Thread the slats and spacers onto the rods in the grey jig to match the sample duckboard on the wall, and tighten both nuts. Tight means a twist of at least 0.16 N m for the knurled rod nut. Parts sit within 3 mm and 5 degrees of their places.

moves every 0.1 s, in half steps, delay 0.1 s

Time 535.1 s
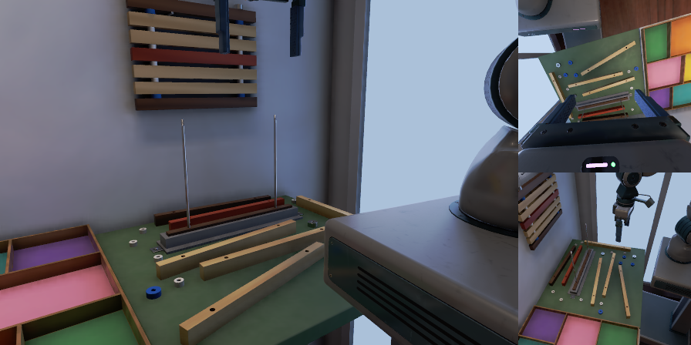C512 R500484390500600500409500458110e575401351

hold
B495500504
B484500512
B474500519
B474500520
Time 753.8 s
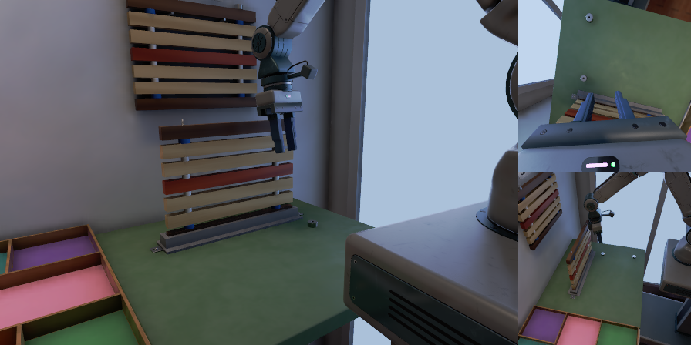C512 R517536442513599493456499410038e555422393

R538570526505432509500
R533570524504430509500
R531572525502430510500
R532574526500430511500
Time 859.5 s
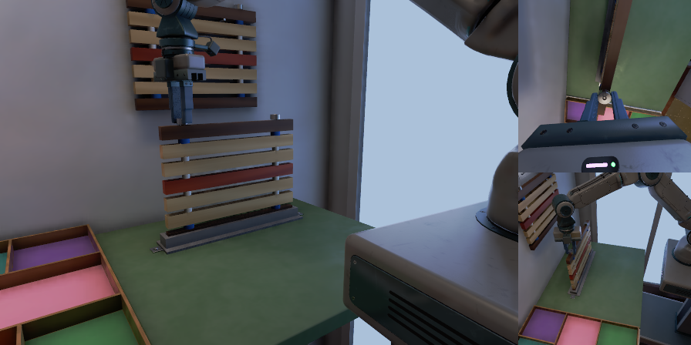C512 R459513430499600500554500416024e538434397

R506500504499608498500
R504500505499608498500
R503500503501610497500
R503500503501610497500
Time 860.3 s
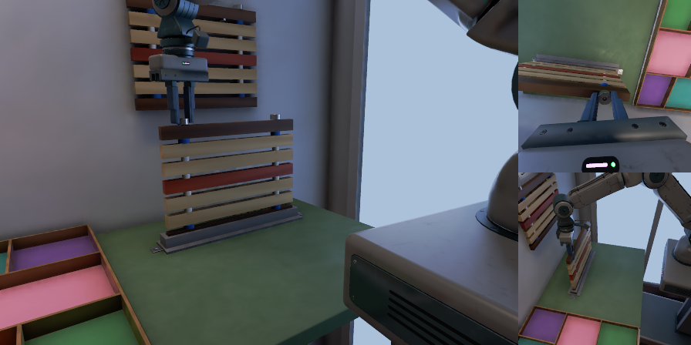C512 R459513431500600500417500444024e533431388

R503500503499610498500
R503500503499610498500
R503500501502610499500
R504500500502610499500
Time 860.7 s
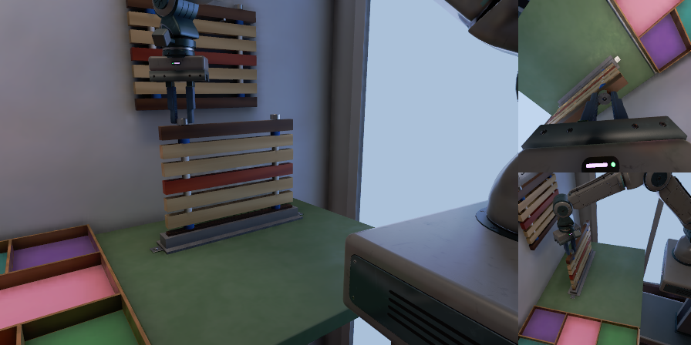C512 R459513431500600500403500523024e529430383

R503500501500608500500
R501500504500608500500
R503498501499598498500
R503498501500578500500
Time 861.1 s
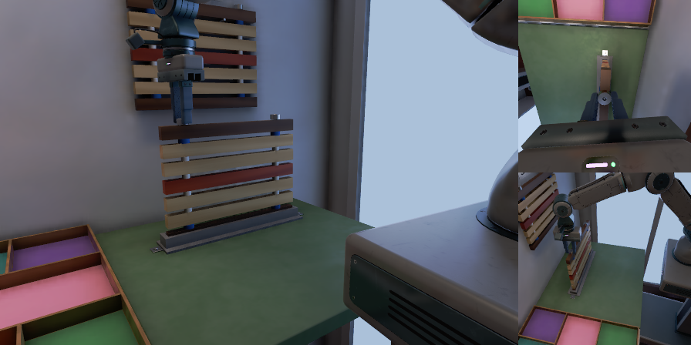C512 R459513431500600500454500589024e526430379

R503498501500566500500
R503498501500560500500
R503500501500560500500
R503498501500560500500
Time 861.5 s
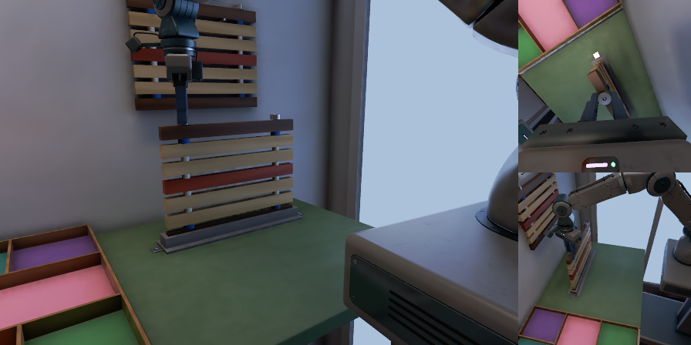C512 R459513431499600500492500600024e524430376

R503498501501546497500
R501498502501524497500
R501498502500508500500
hold
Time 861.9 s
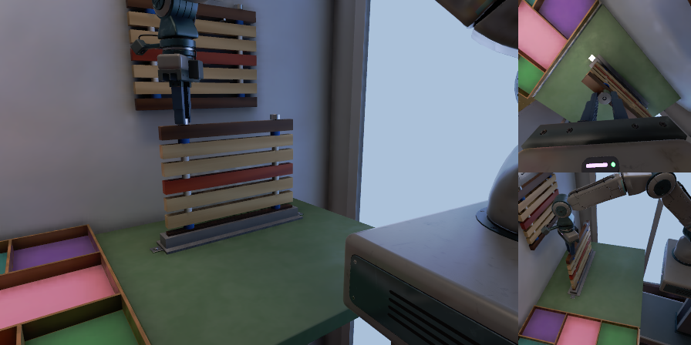C512 R459513431500600500513500599024e523431375

hold
R502500499500526500500
R502500499500546500500
R502500499500536500500
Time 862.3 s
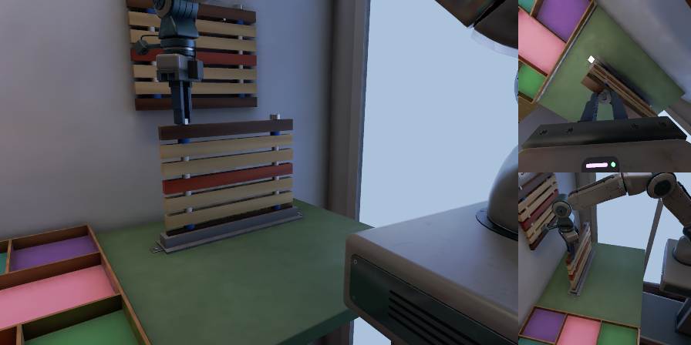C512 R459513431500600500529500596024e522431374

Re503498503
hold
hold
R501500502500502500514
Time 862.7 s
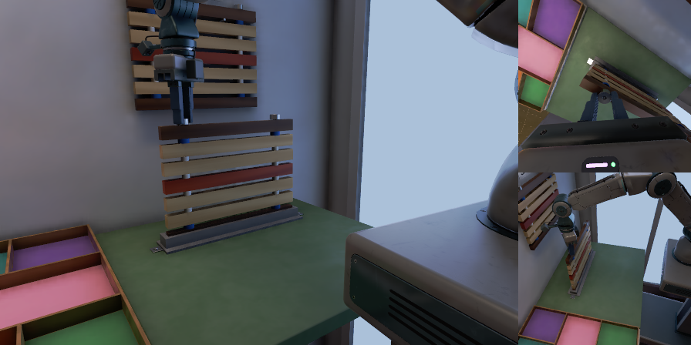C512 R459513431500600500535500594024e523431375

hold
hold
R499498498
R499498498500492500500
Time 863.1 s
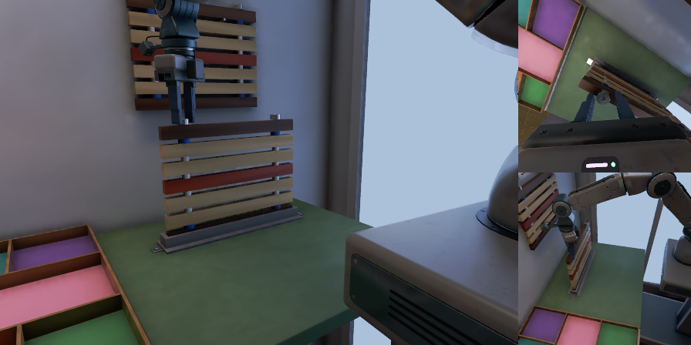C512 R459513431500600500536500593038e523431375

R500500500500456500500
R500500500500418500500
R500498500500400500500
R500498500500396500500
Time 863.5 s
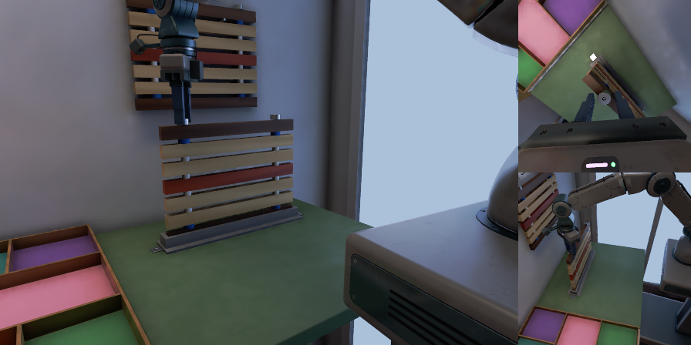C512 R459513431500600500475500597038e525430377

R500500500500396500500
R500500500500398500500
R502500499500398500500
R503500501500404500500
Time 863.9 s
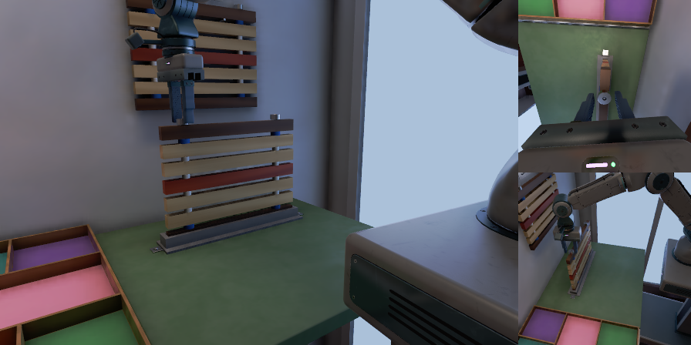C512 R459513431500600500415500552038e528430381

R500500500500440500500
R500500500500478500500
R500500500
hold
